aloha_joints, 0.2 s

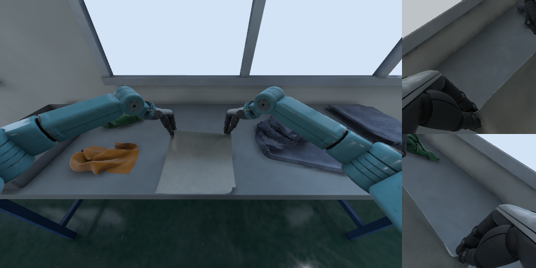R joints 85 32 -65 81 67 -64 31, 656 -116 98, -8 23 -97, 95 31 0, 0, tips 13 44 124, 22 48 125, 5 50 125. L joints 96 37 -83 84 76 -54 36, 649 124 100, -8 -23 -97, -95 31 0, 0, tips 15 -44 125, 22 -52 126, 5 -48 126. Torso joints 205. Base. Head 0 40. Camera 198 0 468, 77 0 -64, 0 -100 0
[1.680, 0.638, -1.447, 1.458, 1.330, -0.947, 0.624, 0.00, 0.015, -0.044, 0.125, 0.022, -0.052, 0.126, 0.005, -0.048, 0.126, 1.483, 0.553, -1.126, 1.409, 1.167, -1.116, 0.538, 0.00, 0.013, 0.044, 0.124, 0.022, 0.048, 0.125, 0.005, 0.050, 0.125, 0.205, 0.000, 0.000, 0.000, 0.000, 0.699]

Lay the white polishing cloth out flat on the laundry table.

[1.668, 0.594, -1.488, 1.357, 1.353, -0.881, 0.570, 0.00, 0.018, -0.075, 0.110, 0.019, -0.028, 0.115, 0.005, -0.036, 0.120, 1.479, 0.514, -1.156, 1.304, 1.176, -1.053, 0.481, 0.00, 0.019, 0.073, 0.110, 0.019, 0.029, 0.116, 0.005, 0.041, 0.120, 0.204, 0.000, 0.000, 0.000, 0.000, 0.699]
